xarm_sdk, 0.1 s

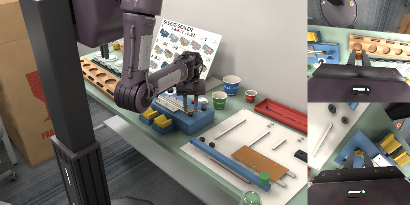R 329 -157 88, 0 -1 -100, -70 72 -1, 29. L 248 295 220, 0 0 -100, 5 100 0, 17. Base. Camera -479 -870 779, 56 65 -52, 73 -68 -6
right.set_servo_cartesian([329.2, -157.3, 88.3, -179.6, -0.2, -135.7])
right.set_gripper_position(221)
left.set_servo_cartesian([248.4, 294.9, 220.1, -179.7, -0.2, 176.9])
left.set_gripper_position(129)
base.move(0.0, 0.0, 0.0)

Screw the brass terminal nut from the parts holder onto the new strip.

right.set_servo_cartesian([328.9, -157.3, 87.5, -179.6, -0.3, -132.9])
left.set_servo_cartesian([248.4, 294.8, 220.2, -179.7, -0.2, 176.9])
left.set_gripper_position(0)
